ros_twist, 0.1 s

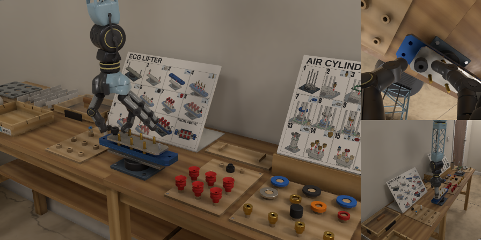R 612 87 899, 0 -1 -100, 46 -89 1, 42, tips 0 -36 176, 30 124 158, 0 29 177, -30 125 157. Base. Camera -280 -721 1381, 79 50 -36, 53 -85 -1

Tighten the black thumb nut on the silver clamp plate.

twist: {linear: {x: 0.000, y: 0.000, z: 0.000}, angular: {x: 0.00, y: 0.00, z: 0.00}}
gripper: {position: 0.035}
thumb: {thumb_x: 0.000, thumb_y: 0.000, thumb_z: 0.000}
index: {index_x: 0.000, index_y: 0.000, index_z: 0.000}
middle: {middle_x: 0.000, middle_y: -0.014, middle_z: 0.001}
ring: {ring_x: 0.000, ring_y: 0.000, ring_z: 0.000}
cmd_vel: {linear: {x: 0.000, y: 0.000}, angular: {z: 0.00}}
